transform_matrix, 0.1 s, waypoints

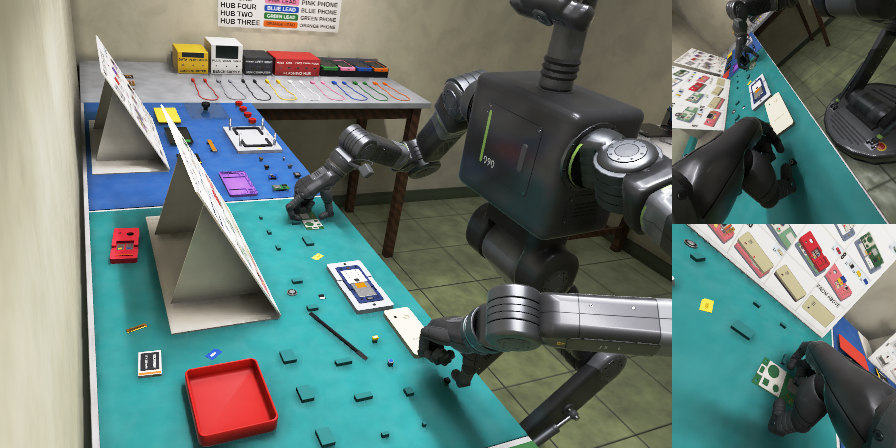R 345 -308 -3, 2 0 -100, 100 -1 2, 30, tips 16 16 107, 16 78 108, 6 44 74, -10 40 66, -21 39 60. L 322 267 26, 0 0 -100, 0 100 0, 8, tips 17 -31 107, 18 -63 108, 6 -44 74, -10 -40 66, -21 -39 59. Base. Camera 815 792 634, -39 -79 -47, -92 38 12
right matrix: 0.013 1.000 0.020 0.345 1.000 -0.013 -0.004 -0.308 -0.004 0.020 -1.000 -0.003; gripper: 0.030; thumb: 0.016 0.016 0.107; index: 0.016 0.078 0.108; middle: 0.006 0.044 0.074; ring: -0.010 0.040 0.066; little: -0.021 0.039 0.060
left matrix: -1.000 0.003 0.001 0.322 0.003 1.000 -0.001 0.267 -0.001 -0.001 -1.000 0.026; gripper: 0.008; thumb: 0.017 -0.031 0.107; index: 0.018 -0.063 0.108; middle: 0.006 -0.044 0.074; ring: -0.010 -0.040 0.066; little: -0.021 -0.039 0.059
base: 0.000 0.000 0.000

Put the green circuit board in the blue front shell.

right matrix: 0.013 1.000 0.010 0.345 1.000 -0.013 -0.004 -0.307 -0.004 0.010 -1.000 -0.007
left matrix: -1.000 0.000 0.001 0.322 0.000 1.000 -0.001 0.266 -0.001 -0.001 -1.000 0.026; index: 0.018 -0.063 0.107
